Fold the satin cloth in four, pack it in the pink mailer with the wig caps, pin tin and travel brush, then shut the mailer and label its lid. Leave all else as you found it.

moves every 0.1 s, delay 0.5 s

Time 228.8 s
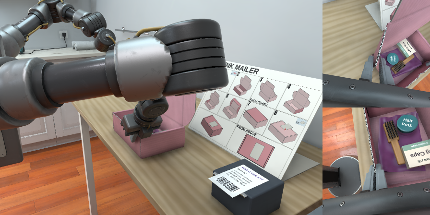C520 R477597436470579553586499550003e510517343 L478566499563577487480500402008e384493540

L501499492500480500497
L502499492500481501500
L502499492500481501500e526482460
L502500492500481500504e526484458
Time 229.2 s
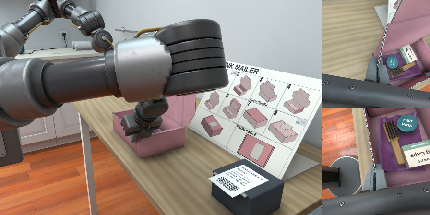C520 R477597436470579553587499550003e510517343 L478566497565576503505500400003e392486532

L502500492500481500500
L503500492500481500500
L504500493500480500500
L504500494500480500500
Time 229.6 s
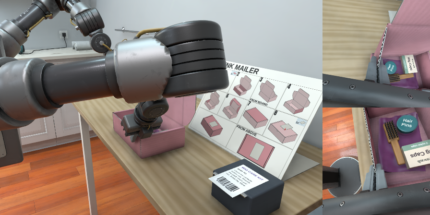C520 R477597436470579554587499550003e510518342 L478566494562577519529500404002e400480522

L505500494500481500500
L506500494500481500500
L506500494500481500500
L506500494500481500500
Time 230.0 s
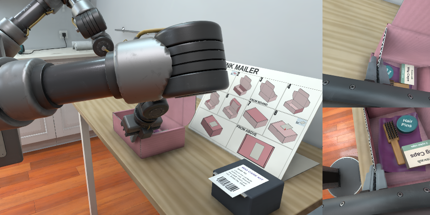C520 R477597436469579554587499550003e510518342 L480566490553576537558500418002e413475501

L507500495500481500500e515507469
L507500495500481500500e513505464
L507500496500482500500e511505465
L506500497500484500500e510508472
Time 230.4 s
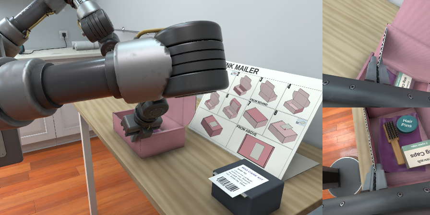C520 R477597436470579554587499550003e510518342 L482566488542576549576500435002e419476491

L505500498500487500500
L504500498500490500500
L503500499500494499500
hold
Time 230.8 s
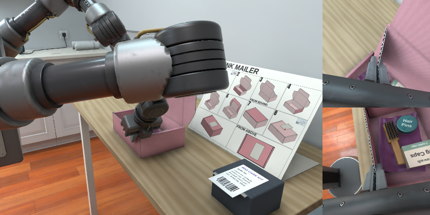C520 R477597436470578554587499550003e510518342 L485566486525576559592500461002e427479474

L500500500499499500500
hold
hold
L498500500500505500515
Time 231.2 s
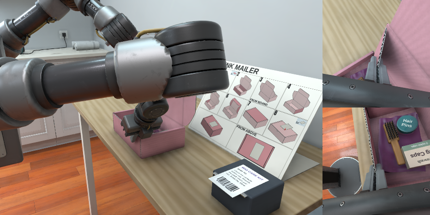C520 R477597436469579554587499550003e510518342 L487566486515576563597500476002e430482467

L496500501500511500510
L493500503499515500500
L492499504499517500514
L492499504500519500500
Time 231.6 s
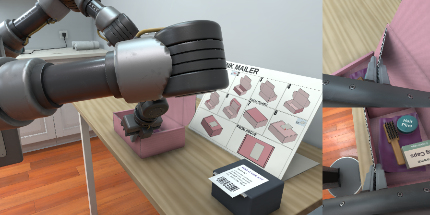C520 R477597436470579554587499550003e510518342 L487566486515576563597500477002e430483467

L493499504500520500528
L493500504500519500500
L494500504500519500519e483490525
L494500504500517500500
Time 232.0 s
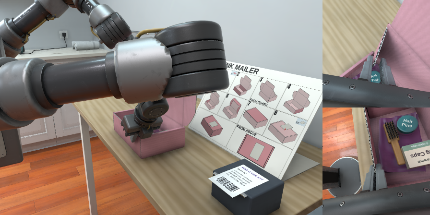C520 R477597436470579554587499550003e510518342 L485566487527577558591500459012e426478475

L495500504499514500500
L497500503499509500500
hold
hold
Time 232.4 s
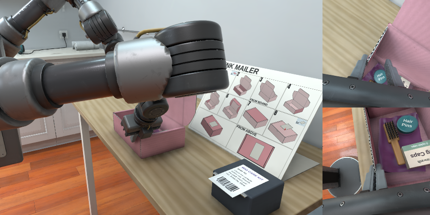C520 R477597436470579554587499550003e510518342 L482566488540576550578500438047e421474483

hold
hold
L499500502500505500512
L498500503500509500524
